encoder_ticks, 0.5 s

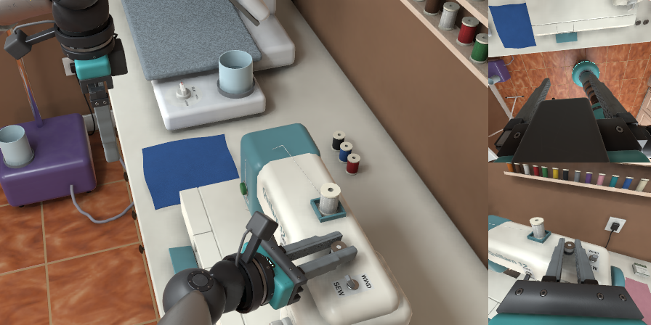R joints 109 35 -109 101 -153 44 87, 622 -40 308, 92 28 -28, 29 -96 0, 19. L joints 133 42 -94 87 -57 115 -128, 358 180 396, 0 0 -100, 0 -100 0, 80. Torso joints 194. Camera 362 -471 935, 21 69 -69, 96 -29 -1
3291,2448,811,3194,312,2548,3043,19,3560,2523,983,3042,1396,3361,593,80,194

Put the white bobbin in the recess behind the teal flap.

3317,2448,817,3189,355,2546,3015,0,3560,2523,983,3042,1396,3361,593,80,194
